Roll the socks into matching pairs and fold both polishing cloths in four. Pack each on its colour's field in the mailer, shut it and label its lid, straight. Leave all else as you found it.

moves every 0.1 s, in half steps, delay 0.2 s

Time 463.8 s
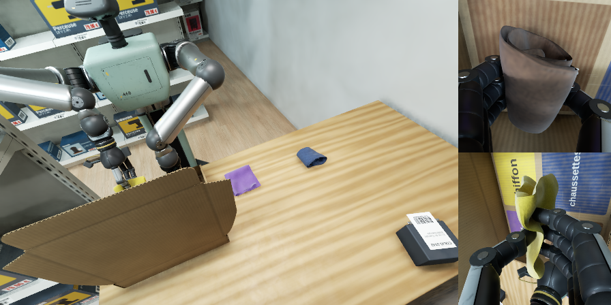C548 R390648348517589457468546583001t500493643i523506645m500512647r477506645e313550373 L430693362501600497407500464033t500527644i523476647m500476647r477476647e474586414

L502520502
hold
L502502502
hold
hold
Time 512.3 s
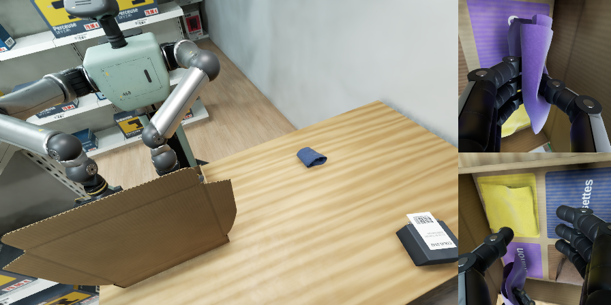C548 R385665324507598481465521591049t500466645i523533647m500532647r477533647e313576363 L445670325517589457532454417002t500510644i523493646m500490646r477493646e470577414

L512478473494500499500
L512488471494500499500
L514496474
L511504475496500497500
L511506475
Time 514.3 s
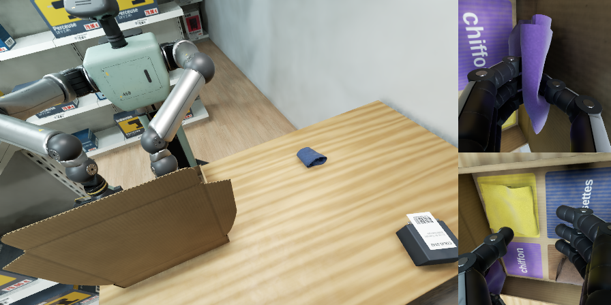C548 R385665324507598481465521591049t500466645i523533647m500532647r477533647e313576363 L449666313519586452531449420002t500510644i523493646m500490646r477493646e466579411

hold
L499508504
L499518504
L499522504
L499520504
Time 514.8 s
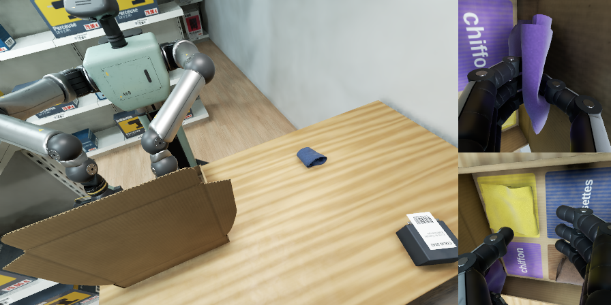C548 R385665324507598481465521591049t500466645i523533647m500532647r477533647e313576363 L449668314519586452531449420002t500510644i523493646m500490646r477493646e466580411

L497518508
L496516512
L495516520502500502500
L494516528e504502501
L492512531502500500500
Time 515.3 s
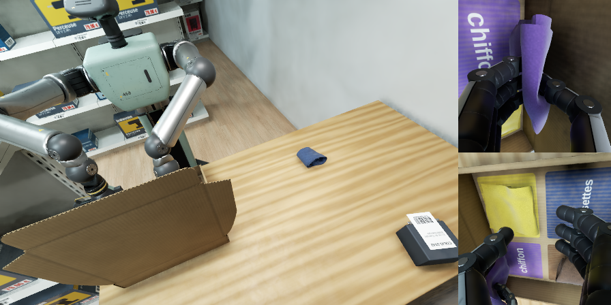C548 R385665324507598481465521591049t500466645i523533647m500532647r477533647e313576363 L448674315518586453531449420002t500510644i523493646m500490646r477493646e467583411

L488510531
L486510528
L488514531
L490514529502500500500
L490516529504500503500
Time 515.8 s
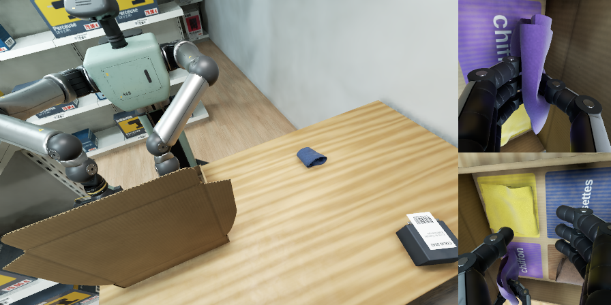C548 R385665324507598481465521591049t500466645i523533647m500532647r477533647e313576363 L446677322518586453531450419002t500510644i523493646m500490646r477493646e469582412

L490518529504500503500
L490518527504500501500
L493518523504500501500
L493520521504500503500
L495520520504500503500
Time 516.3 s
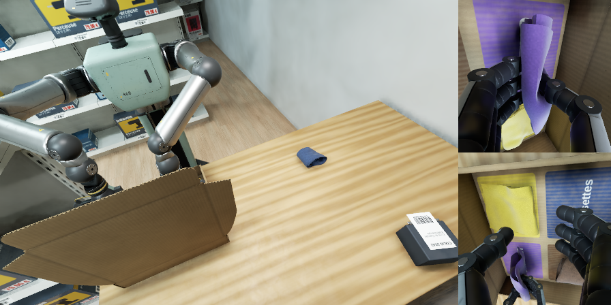C548 R385665324507598481465521591049t500466645i523533647m500532647r477533647e313576363 L443682329517588456531453418002t500510644i523493646m500490646r477493646e471583413

L496520518506500503500
L496520518506500503500
L494520515506500503500
L496518514
L496514512504500501500
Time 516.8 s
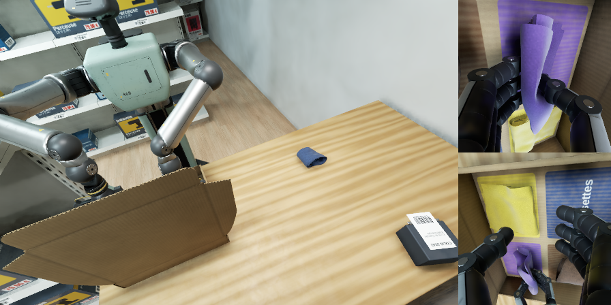C548 R385665324507598481465521591049t500466645i523533647m500532647r477533647e313576363 L442689334515590460532457416002t500510644i523493646m500490646r477493646e472586413

L499506508
hold
hold
hold
L499506508504500503500
L496514512508500503500
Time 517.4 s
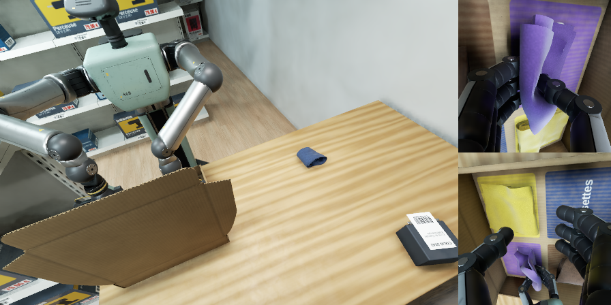C548 R385665324507598481465521591049t500466645i523533647m500532647r477533647e313576363 L441691336515591462533460415002t500510644i523493646m500490646r477493646e472588412

L496516512510500503500
L497512510511500506500
L497510508511500506500
L497510508511500506500
L499506506512500504500
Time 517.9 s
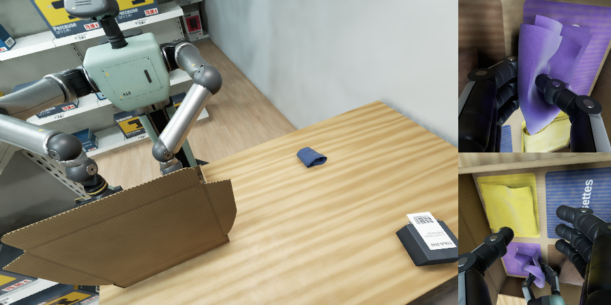C548 R385665324507598481465521591049t500466645i523533647m500532647r477533647e313576363 L440695338511595471534469411002t500510643i523493646m500490646r477493646e470591412

L500502502510500503500t500497499m500503499
L502502500512500504500
L502502500513500506500
L502502500517500506500t500499500i500499500m500502500r500499500
L502502500519500507500t500502501i500497500m500499500r500497500
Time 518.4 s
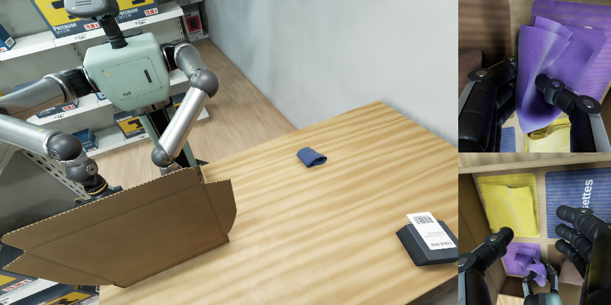C548 R385665324507598481465521591049t500466645i523533647m500532647r477533647e313576363 L440697338507598482535481408001t500509643i523493646m500490646r477493646e466593410

L500504500519500509500t500507502i500493501m500496501r500493501
L502504500519500509500t500504501i500496500m500498500r500496500
L504502501519500507500t500507501i500495501m500495500r500494501
L502500500515500506500t500504501i500499500m500499500r500499500
L500500500508500503500t500508501i500496500m500496500r500496500
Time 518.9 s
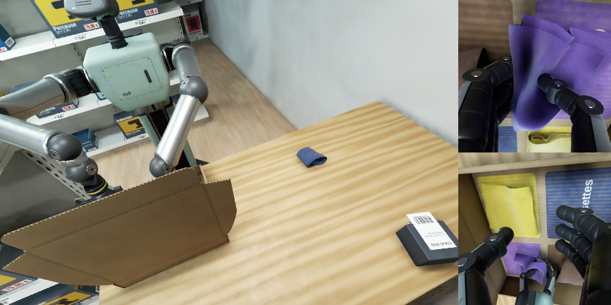C548 R385665324507598481465521591049t500466645i523533647m500532647r477533647e313576363 L440698338501600499536499407007t500513644i523487646m500488647r477488646e458596407

L502500498t500507501i500498500m500499500r500499500
Lt500510501i500495500m500496500r500495500
L504500501t500508501i500498500m500499500r500498500
L504500499t500511501i500496500m500495500r500495500
L504502499t500508501i500498500m500498500r500498500
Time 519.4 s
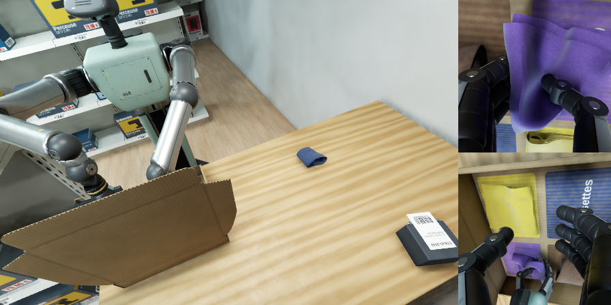C548 R385665324507598481465521591049t500466645i523533647m500532647r477533647e313576363 L440698336498600504536505407018t500519644i523483647m500483647r477483646e448599404

L504502499t500511501i500495500m500494500r500495500
L502500500t500508501i500497500m500497500r500497500
L504502501t500511501i500494500m500494500r500494500
L504502501498500500500t500508501i500497500m500497500r500497500
L504502499t500511500i500494500m500494500r500494500
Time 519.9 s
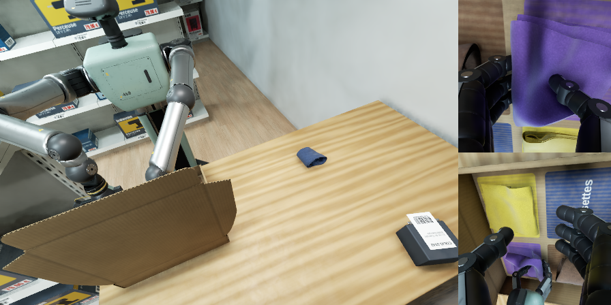C548 R385665324507598481465521591049t500466645i523533647m500532647r477533647e313576363 L441698335499600504536504407031t500527645i523478647m500478647r477478647e445601404

L506502499t500508500i500497500m500497500r500497500
L504502501t500510500i500494500m500494500r500494500
L504502501i500496500m500496500r500497500
L504500503t500510500i500494500m500494500r500494500
L504500503t500512500i500492500m500492500r500492500
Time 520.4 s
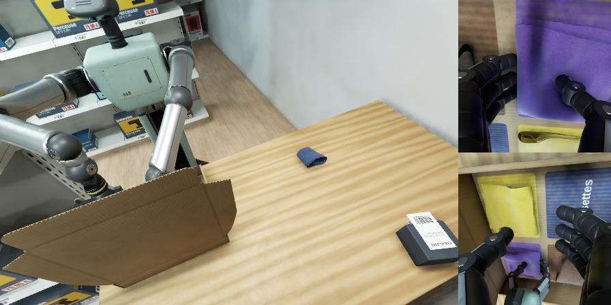C548 R385665324507598481465521591049t500466645i523533647m500532647r477533647e313576363 L441698333499600503536504407045t500535644i523472647m500472647r477472647e443602404

Lt500513500i500492500m500492500r500491500
hold
hold
Lt500503500i500498500
Lt500501501
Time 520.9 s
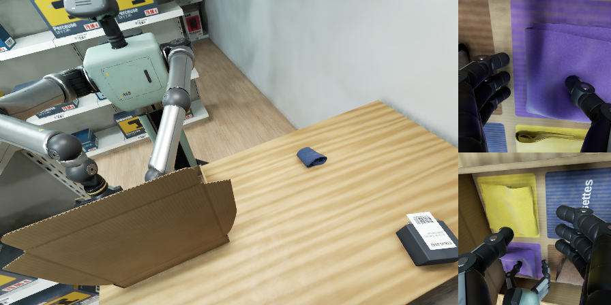C548 R385665324507598481465521591049t500466645i523533647m500532647r477533647e313576363 L442698332499600503536503407067t500548644i523462647m500462647r477462647e441603403

Lt500499501m500499500
L501500508t500497501
L500502512t500496501
L498502516t500496500
L498500518t500494500
L498498518500500500500t500493500
L500484514498500498500t500493500
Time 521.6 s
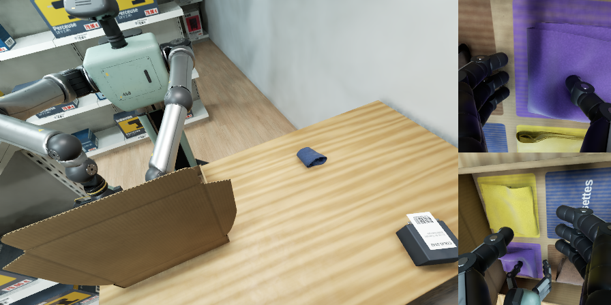C548 R385665324507598481465521591049t500466645i523533647m500532647r477533647e313576363 L442698333499600503536503407067t500546645i523462647m500462647r477462647e443602404

L500468512494500497500t500494500
L501458510492500497500t500497500
L501454508492500497500t500499500
L499452508494502497500t500501500
R501498504500502500500t500498500i500502500m500502500r500502500 L499452510498504498500
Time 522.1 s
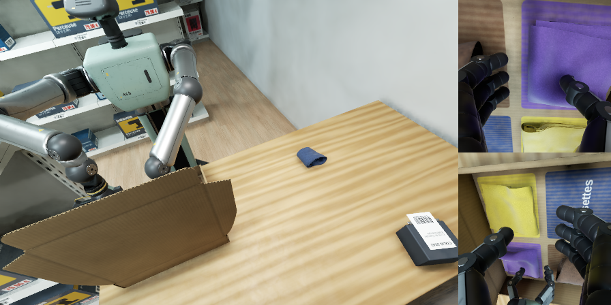C548 R385665324507598481465521591049t500466645i523533647m500532647r477533647e313576363 L441691335502600498535498407060t500539645i523462647m500462647r477462647e453595405

R505496507502508498500e510490501 L502448514503508496500
R511492511504514497500 L508444517504508497500
R516488514504518497500t500497500i500503500m500503500r500503500 L511444522504508497500
R516490516504520497500t500498500i500502500m500502500r500502500 L516444528505510495500
R520490517504520497500t500495500i500504500m500505500r500505500e522488501 L522444531505510495500e508452513
